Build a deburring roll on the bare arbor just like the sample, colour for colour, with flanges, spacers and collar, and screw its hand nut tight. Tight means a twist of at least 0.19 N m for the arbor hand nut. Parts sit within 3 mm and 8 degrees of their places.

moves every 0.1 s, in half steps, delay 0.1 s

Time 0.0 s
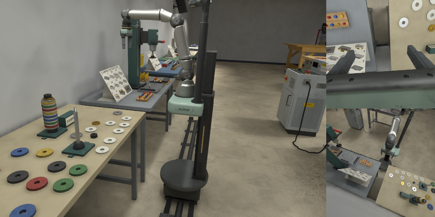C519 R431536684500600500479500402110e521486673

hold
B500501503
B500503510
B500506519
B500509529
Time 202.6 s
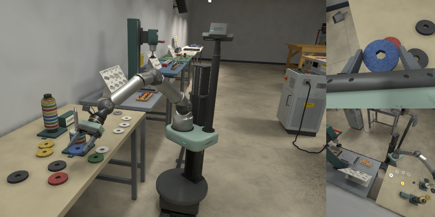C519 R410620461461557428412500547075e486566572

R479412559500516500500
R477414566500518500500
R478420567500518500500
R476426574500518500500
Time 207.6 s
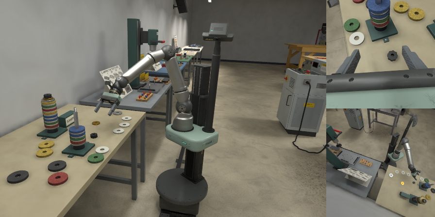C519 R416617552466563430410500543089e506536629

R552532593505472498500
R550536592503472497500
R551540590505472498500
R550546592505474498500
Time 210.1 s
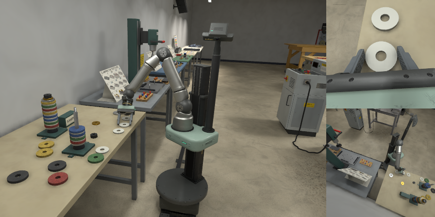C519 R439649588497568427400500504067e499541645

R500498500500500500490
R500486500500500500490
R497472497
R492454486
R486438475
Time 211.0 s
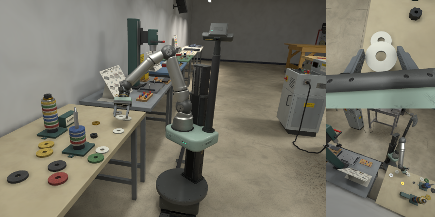C519 R434631580497569428400500505067e508536636

R460434431497504501500
R459438428e484506492
R456440425500502500500
R454440426500504500500
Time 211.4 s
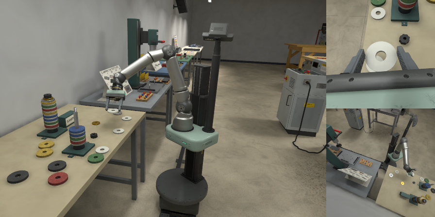C519 R426615564495568427400500507067e506537632

R458444421
R455446422499504502500
R453448422
R454450420498504499500
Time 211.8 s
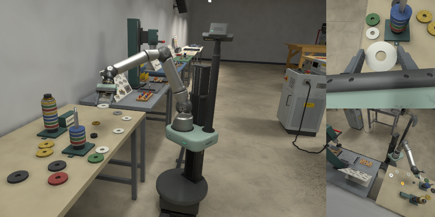C519 R416603547494569428400500509067e498540628

R454452420498504499500
R454454420
R453458417499502502500
R451464417499504502500
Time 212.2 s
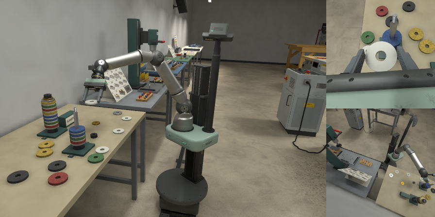C519 R405592529493569428401501511067e486546619

R455474422
R461488434
R473504453
R485516473
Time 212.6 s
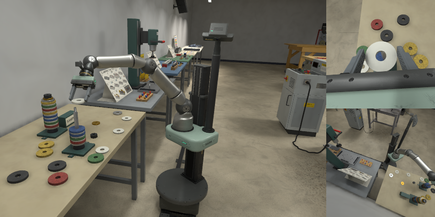C519 R396586512491569428401500512067e475557605

R494512489
hold
hold
hold
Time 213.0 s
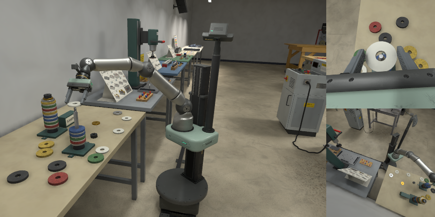C519 R394589508491568427401500513067e473560602

R499506497
R498514493
R500516494
R501516498
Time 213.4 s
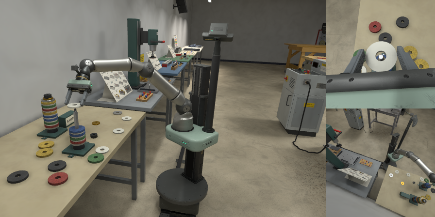C519 R393591507491568428401500512067e472561601

R500520500e496500511
R500530500
R499540502
R500548500
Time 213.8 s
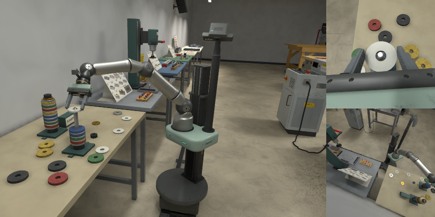C519 R394596507491568427401500513067e472561603

R500564500
R500578500
R500572500
R499558502
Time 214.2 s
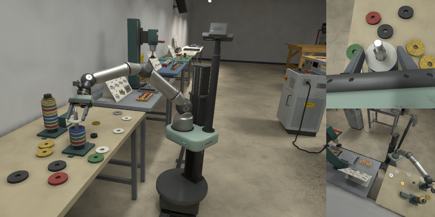C519 R394611507491568427401500512067e470562605

R501538503
R500522500
R500510500
hold
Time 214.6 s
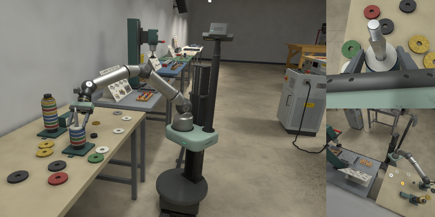C519 R393619507491568427401500512067e468563606

hold
R500500500500500500516
hold
hold
hold
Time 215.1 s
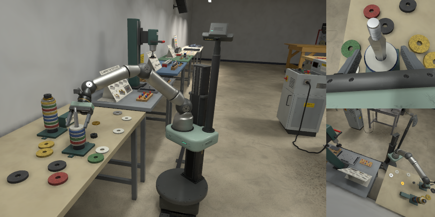C519 R393619507491568427401500513083e468563606

R499498502
R495488509
R488480519500502500500
R473480537497504501500
R456486554494506500500
